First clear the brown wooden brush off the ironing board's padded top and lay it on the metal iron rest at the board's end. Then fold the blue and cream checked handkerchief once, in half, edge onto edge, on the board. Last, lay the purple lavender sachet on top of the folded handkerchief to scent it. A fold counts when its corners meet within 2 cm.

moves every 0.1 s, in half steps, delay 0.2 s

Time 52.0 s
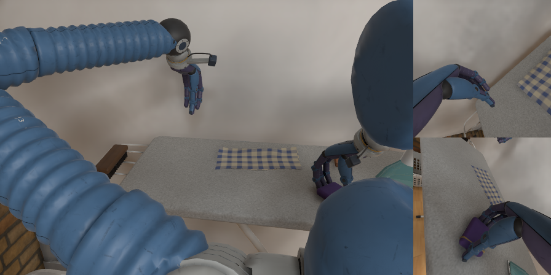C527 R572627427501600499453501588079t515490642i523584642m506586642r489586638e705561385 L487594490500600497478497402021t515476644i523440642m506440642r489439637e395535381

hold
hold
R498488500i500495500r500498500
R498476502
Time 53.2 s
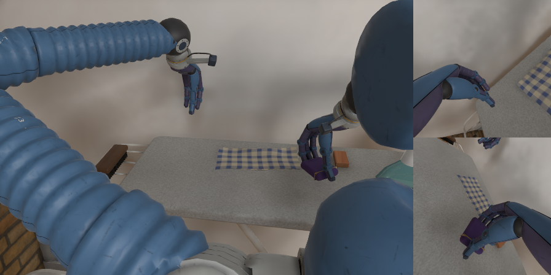C527 R560614442500600499467501594072t515495643i523582642m506583642r489584637e690552394 L487594491500600497478497402021t515476644i523440642m506440642r489439637e395535381

R435496581502530500500e401492555
R435494581502530500500e396488550
R435494583502530500500e392494548
R437496581502528500500e394502544 L504494496
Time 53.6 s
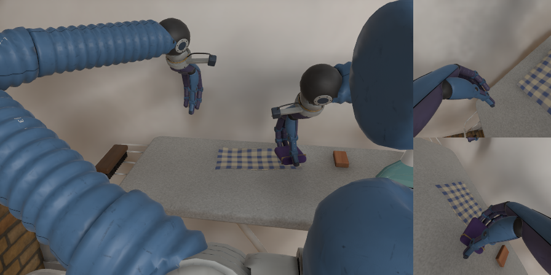C527 R546614459500600499488501599072t515496643i523582642m506583642r489584637e670550405 L487594490500600497478497402021t515476644i523440642m506440642r489439637e395536380

R447510568502524500500e405514539
R458522555504518500500 L502496498
R473536536504510500500
R486544519
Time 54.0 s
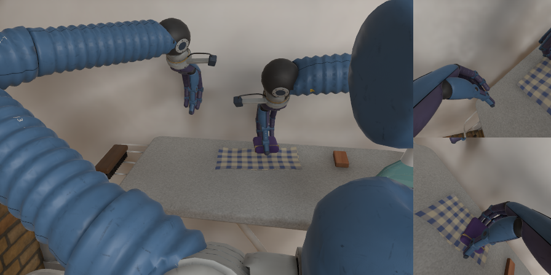C527 R534616474500600499505501600071t515496643i523582642m506583642r489584637e652551412 L487594490500600497478497402021t515476644i523440642m506440642r489439637e395535381

R496540506
R500530502
R500518500
R500508498
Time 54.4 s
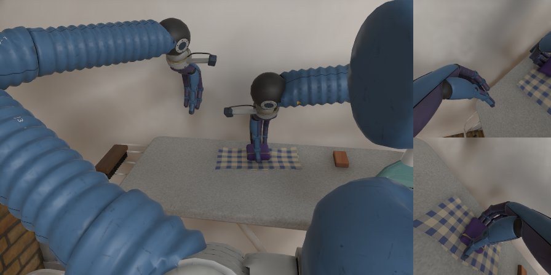C527 R532625477500600500506500600071t515496643i523582642m506583642r489584637e648556414 L487594490500600497478497402021t515476644i523440642m506440642r489439637e395535380

R500500498
hold
hold
hold
Rt500505501i500496500m500498500r500499500
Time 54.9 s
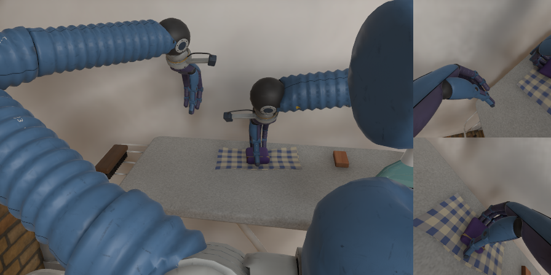C527 R532626477500600500506500600071t515496643i523582642m506583642r489584637e648556414 L487594490500600497478497402021t515476644i523440642m506440642r489439637e395535380

Rt500501500i500499500m500499500
Rt500499500i500501500m500501500r500501500
Rt500497502
Ri500501500m500501500r500502500
Rt500502501i500501500m500501500r500502500
Rt500495498i500504500m500504500r500504500
Rt500491497i500510500m500510500r500510500
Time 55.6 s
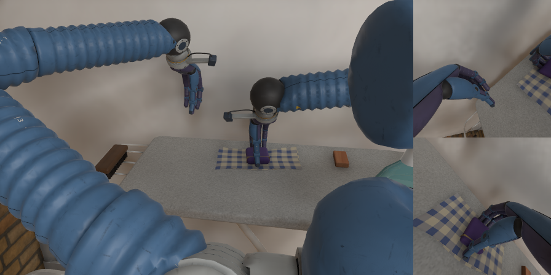C527 R532626477500600500506500600075t515493645i523583642m506584642r489585637e648556414 L487594490500600497478497402021t515476644i523440642m506440642r489439637e395535380

Rt500486497i500513500m500512500r500512500
Rt500491498
Rt500495499m500505500
Rt500501500
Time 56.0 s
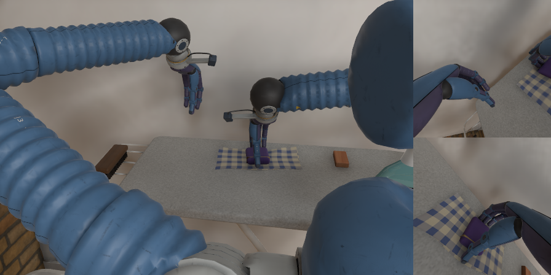C527 R532626477500600500506500600097t515483642i523595643m506595642r489596637e648556414 L487594490500600497478497402021t515476644i523440642m506440642r489439637e395535380

Rt500503500
Rt500501499
R502494498t500502499
R502488498
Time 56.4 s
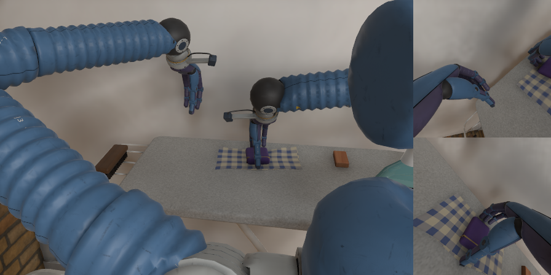C527 R532626477500600500506500600099t515484642i523598642m506598642r489599637e648556414 L487594490500600497478497402021t515476644i523440642m506440642r489439637e395535380

R502476498
R502460496
R502446494
R507436489
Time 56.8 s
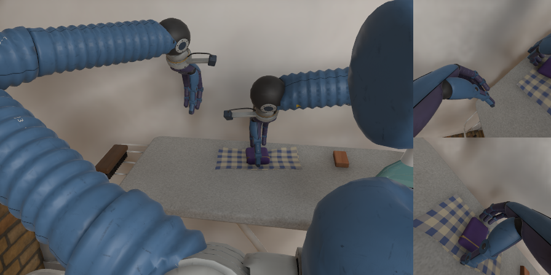C527 R532624477500600500506500600097t515485641i523598642m506598642r489599637e648554414 L487594491500600497478497402021t515476644i523440642m506440642r489439637e395535380

R512430481
R520422469
R527422460
R528422456
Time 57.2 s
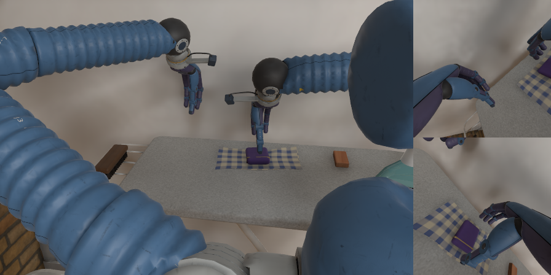C527 R533611475500600500506500600097t515485641i523598642m506598642r489599637e651547411 L487594490500600497478497402021t515476644i523440642m506440642r489439637e395535380

R525432460
R518450469
R514470481
R507484490
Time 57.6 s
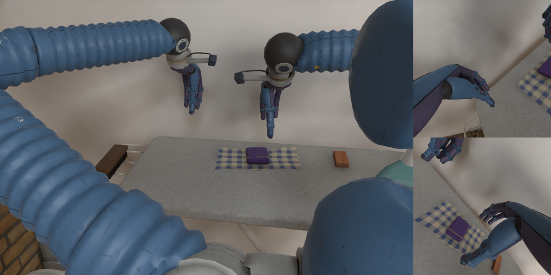C527 R538596467499600500506500600097t515485641i523598642m506598642r489599637e657540406 L487594490500600497478497402021t515476644i523440642m506440642r489439637e395535380

hold
R500496498
hold
hold
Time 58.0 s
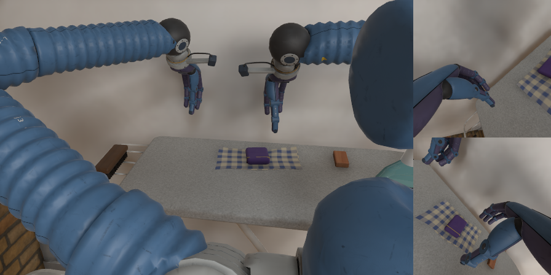C527 R539594465500600500506500600097t515485641i523598642m506598642r489599637e658539406 L487594491500600497478497402021t515476644i523440642m506440642r489439637e395535381

hold
hold
hold
hold
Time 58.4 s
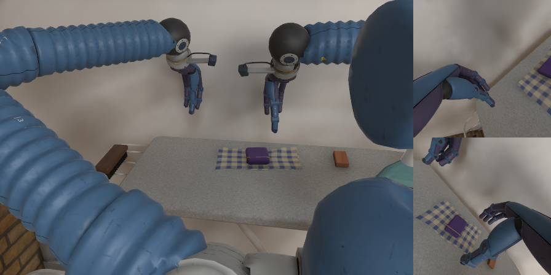C527 R539594465500600500506500600097t515485641i523598642m506598642r489599637e658539406 L487594490500600497478497402021t515476644i523440642m506440642r489439637e395535381

hold
hold
hold
hold
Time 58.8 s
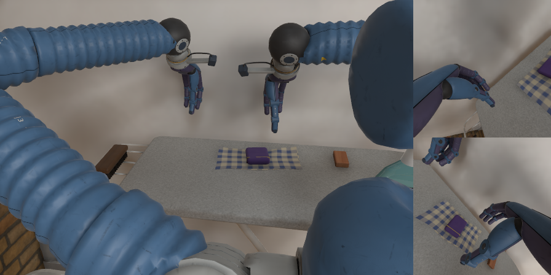C527 R539594465500600500506500600097t515485641i523598642m506598642r489599637e658539406 L487594490500600497478497402021t515476644i523440642m506440642r489439637e395535380

done
